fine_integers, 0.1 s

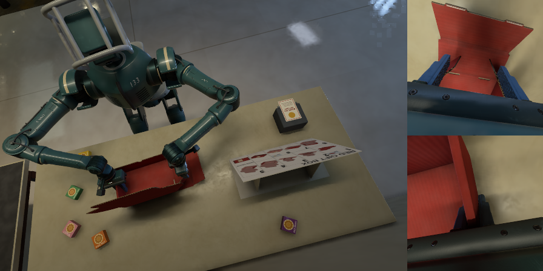R 491 -145 21, 40 6 -92, 9 -100 -2, 13. L 459 171 78, 1 0 -100, 100 8 1, 87. Base. Camera 691 303 962, -38 -1 -93, 20 97 -10
49088,-14512,2082,-30341,-1311,-6369,1336,45905,17123,7752,21237,23100,66,8663,0,0,0

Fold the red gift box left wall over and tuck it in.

49214,-14480,-31,-30439,-1313,-6794,1040,46093,16025,5218,21315,23094,-46,8824,7,7,2
